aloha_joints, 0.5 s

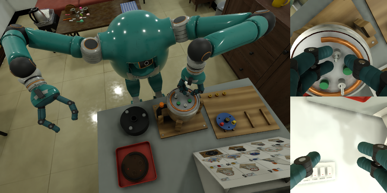R joints 103 131 -59 129 119 -36 -89, 478 -323 322, 75 39 -54, -46 89 0, 50, tips 0 -34 146, 12 33 147, -12 33 147. L joints 128 76 -72 121 -65 96 125, 407 169 216, -1 1 -100, 65 76 0, 14, tips 0 16 146, 12 -16 147, -12 -14 147. Torso joints 376. Base. Camera 745 -34 784, -54 1 -84, 19 97 -11
[2.236, 1.327, -1.264, 2.104, -1.133, 1.673, 2.177, 0.11, 0.000, 0.016, 0.146, 0.012, -0.016, 0.147, -0.012, -0.014, 0.147, 1.793, 2.291, -1.038, 2.260, 2.081, -0.624, -1.557, 0.40, 0.000, -0.034, 0.146, 0.012, 0.033, 0.147, -0.012, 0.033, 0.147, 0.376, 0.000, 0.000, 0.000]

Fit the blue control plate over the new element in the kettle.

[2.273, 1.322, -1.239, 2.064, -1.092, 1.722, 2.169, 0.10, 0.000, 0.016, 0.146, 0.012, -0.015, 0.147, -0.012, -0.014, 0.147, 1.794, 2.291, -1.038, 2.260, 2.081, -0.624, -1.557, 0.39, 0.000, -0.034, 0.146, 0.012, 0.033, 0.147, -0.012, 0.033, 0.147, 0.376, 0.000, 0.000, 0.000]
